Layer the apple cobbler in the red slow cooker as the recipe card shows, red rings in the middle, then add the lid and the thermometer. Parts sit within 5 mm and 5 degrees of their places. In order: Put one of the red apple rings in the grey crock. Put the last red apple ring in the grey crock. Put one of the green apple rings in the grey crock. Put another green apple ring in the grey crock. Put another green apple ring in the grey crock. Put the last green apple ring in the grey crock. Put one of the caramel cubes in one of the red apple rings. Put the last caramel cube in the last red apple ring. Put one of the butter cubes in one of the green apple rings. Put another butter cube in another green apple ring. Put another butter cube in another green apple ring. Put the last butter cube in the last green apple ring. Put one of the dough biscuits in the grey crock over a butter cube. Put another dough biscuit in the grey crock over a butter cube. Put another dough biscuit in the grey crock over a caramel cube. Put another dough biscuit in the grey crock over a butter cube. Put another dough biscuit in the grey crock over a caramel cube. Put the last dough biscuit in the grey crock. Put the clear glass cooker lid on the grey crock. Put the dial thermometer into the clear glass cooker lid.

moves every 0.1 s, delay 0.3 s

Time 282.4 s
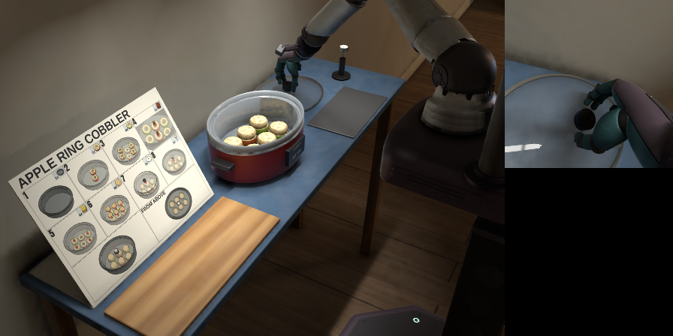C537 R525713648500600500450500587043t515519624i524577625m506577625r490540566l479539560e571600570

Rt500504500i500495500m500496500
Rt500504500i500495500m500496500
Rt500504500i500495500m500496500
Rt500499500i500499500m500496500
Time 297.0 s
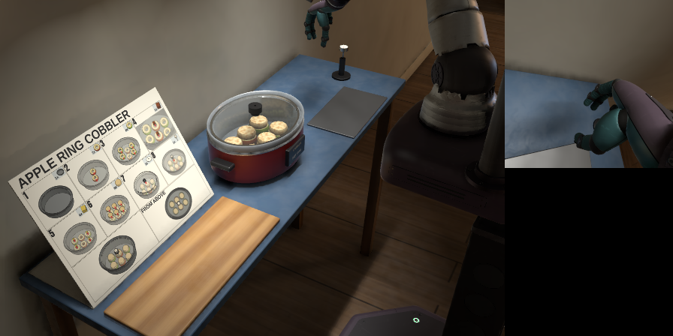C537 R548672643500600499455501589049t515515624i523578625m506579626r490540566l479539560e592568557

R534501551500501500500
R535506549
R536513546
R532522540
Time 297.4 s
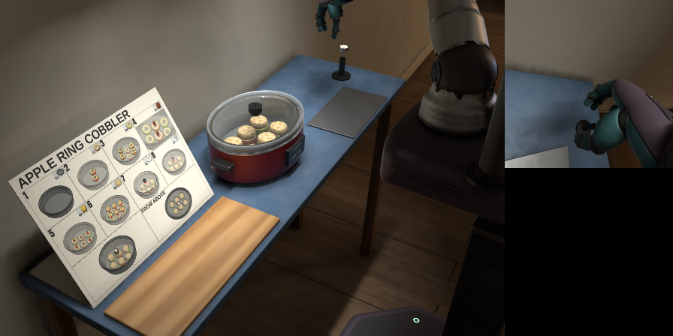C537 R558673660500600500456500590049t515515624i523578625m506579626r490540566l479539560e598578565

R527529534
R519531525
R513531516
R507522508
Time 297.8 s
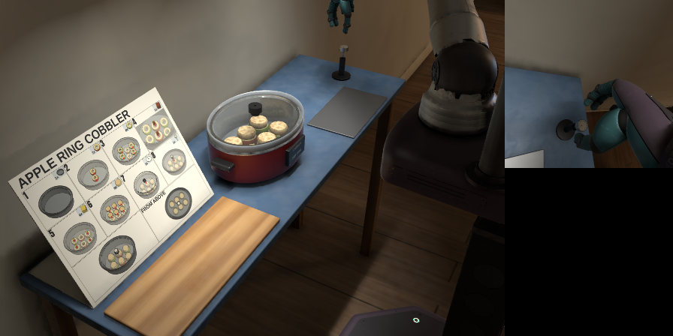C537 R568677675500600499457501590049t515515624i523578625m506579626r490540566l479539560e602593573

R504513503
hold
hold
hold
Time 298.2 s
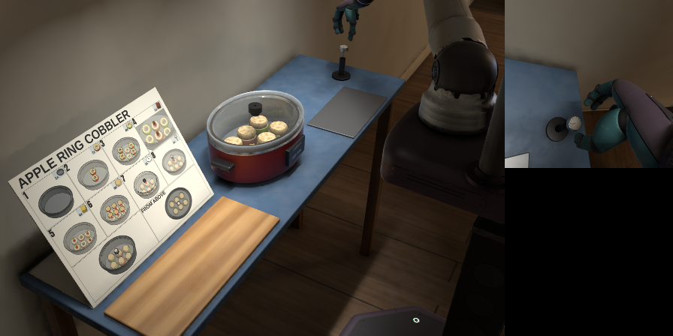C537 R572686680500600499457501590049t515515624i523578625m506579626r490540566l479539560e602603576

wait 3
R499498497
R499498496
hold
hold
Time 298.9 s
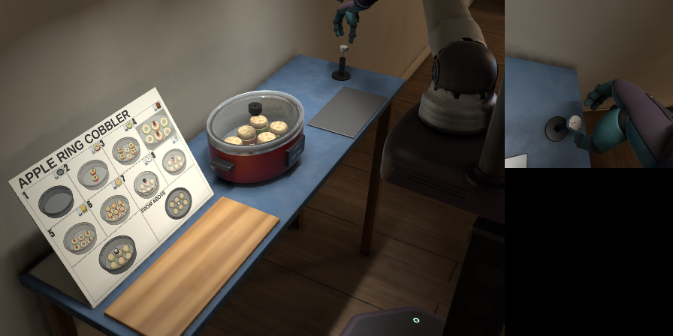C537 R573687681500600499457501590049t515515624i523578625m506579626r490540566l479539560e603603576

hold
hold
R500501498
R500504498
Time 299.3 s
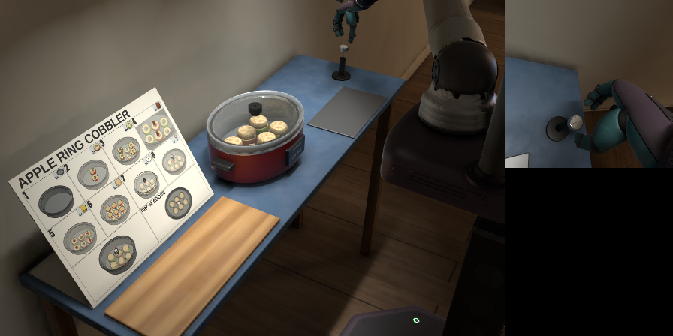C537 R572687680500600499457501590049t515515624i523578625m506579626r490540566l479539560e603603576

R500508498
R500510498
R500511498
R500512498
R501513498
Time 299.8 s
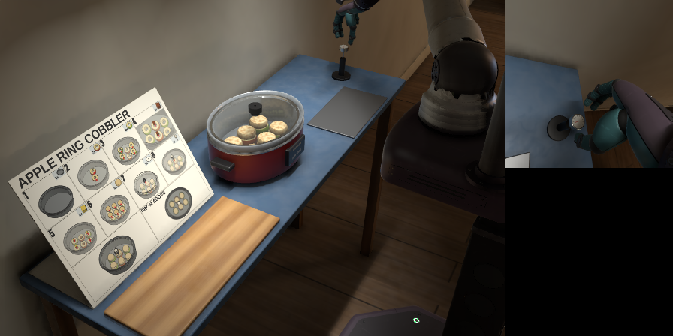C537 R572689680500600499457501590049t515515624i523578625m506579626r490540566l479539560e603604576

R501513498
R501511498
R500508498
R500505499
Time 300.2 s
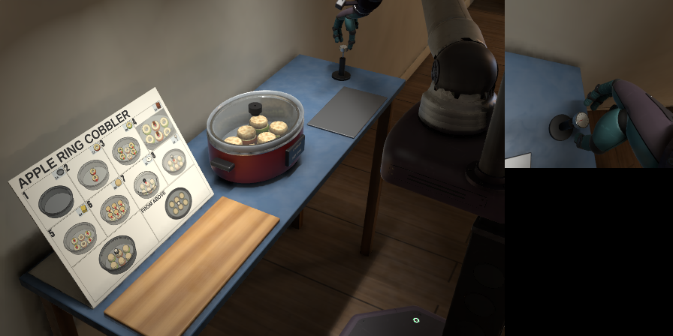C537 R572694680500600499457501590049t515515624i523578625m506579626r490540566l479539560e603606577

hold
hold
hold
hold
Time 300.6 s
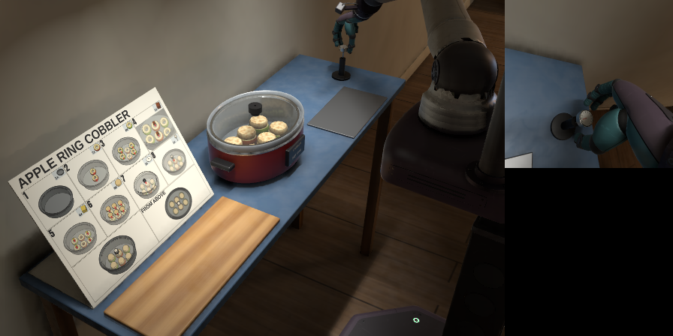C537 R572696680500600499457501590049t515515624i523578625m506579626r490540566l479539560e603608577

Rt500505500i500495500m500495500
hold
Rt500505500i500495500m500495500
Rt500504500i500495500m500495500
Rt500504500i500495500m500495500
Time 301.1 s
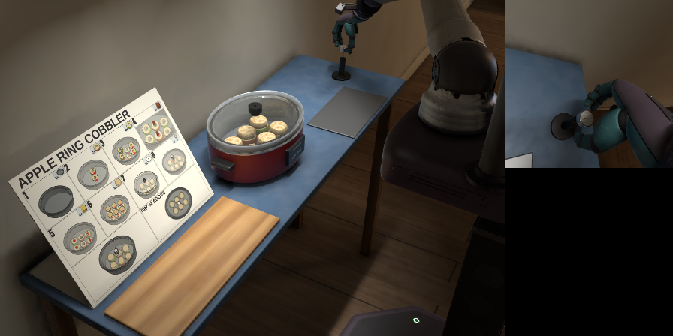C537 R572696680500600499457501590042t515518624i523575626m506575626r490540566l479539560e603608577

Rt500504500i500495500m500495500
Rt500504500i500495500m500494500
Rt500504500i500495500m500495500
Rt500504500i500494500m500494500
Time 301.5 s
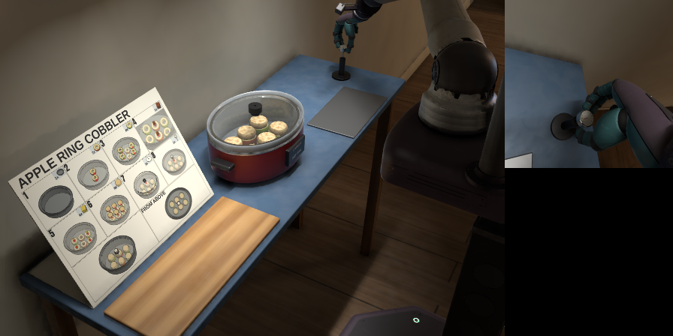C537 R572696680500600499457501590031t515523624i523569626m506569626r490540566l479539560e603608577

Rt500499500i500494500m500499500
Rt500504499i500498499m500498499r500500499
Rt501510498i500498499m500497498r500500497l500501498
Rt501512497m500496498l501500497
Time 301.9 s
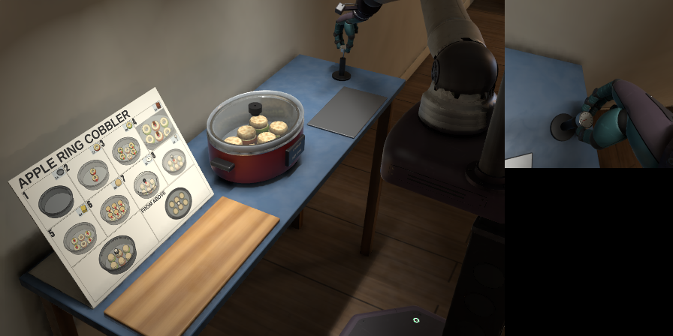C537 R572696680500600499457501590025t515524625i524564626m506565626r490540566l479539560e603608577

Rt501508499i499497499m500497499r500500497l501500497
Rm500496499r500500497l501500497
Rt500506499i499495499r500500497
Rt500507498r500500497l500500498
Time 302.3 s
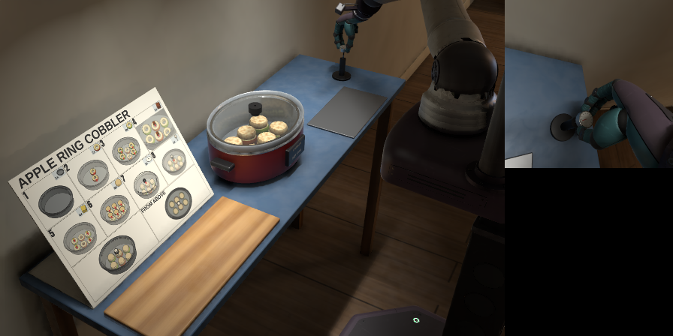C537 R572696680500600499457501590023t515527624i524565626m506565625r490540563l479539557e603608577

Rt500508498m500496498r500500497l500500498
Rl500500498
Rr500501498l500501498
R501497499
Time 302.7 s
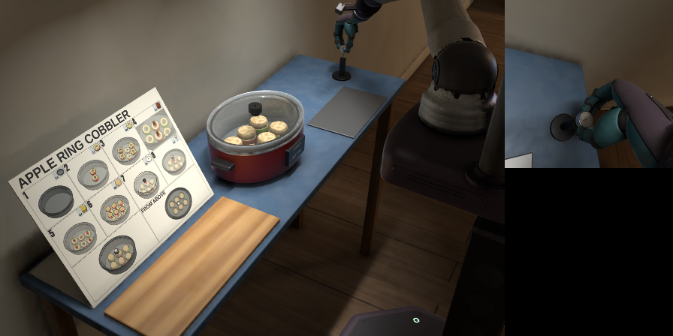C537 R572696680500600499457501590023t515526624i524564626m506565625r490540559l479539554e603608577

R501496499t501509498r499501498l500501499
R500493499l500501499
R500492498i499495498r499501499
R500491498
R500490498t501510498m500495499r500502499l500501499
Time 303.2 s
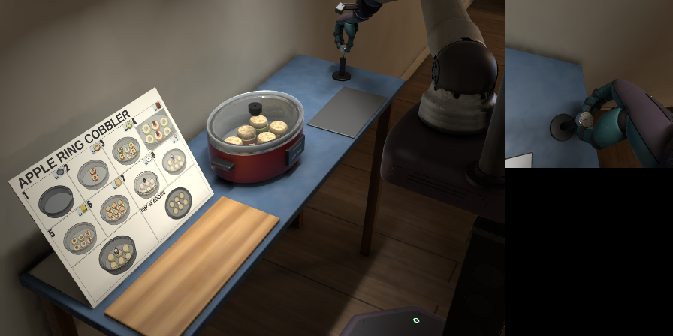C537 R573696680500600499457501590023t515526624i524564626m506565625r490541557l479541552e603608577

R500488498
R500487498
R500487498m500495498
R500488498
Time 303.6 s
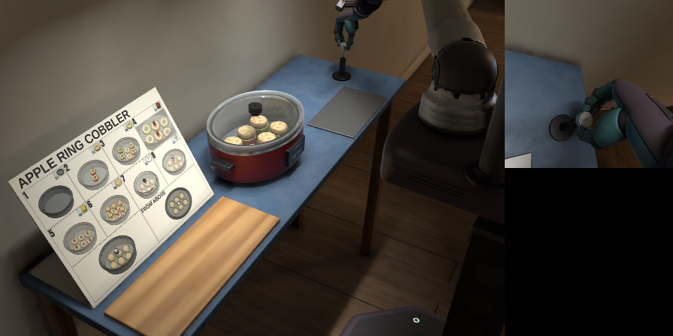C537 R572693680500600499457501590023t515526624i523564625m506565626r490543556l478542551e603606577

hold
hold
hold
R501498499
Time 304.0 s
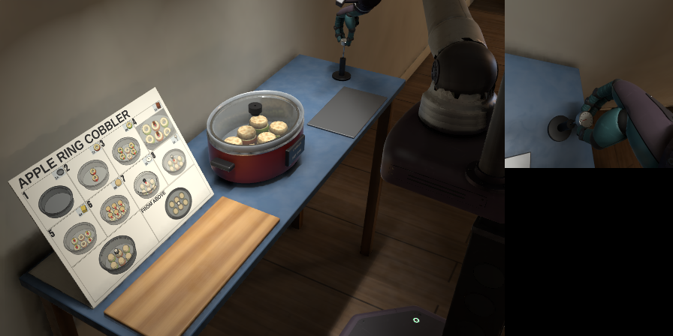C537 R572690680500600500457501590023t515526624i523564625m506564625r490543556l478542551e603603576

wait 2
R500494499
R500489499
R500482499
R500479498
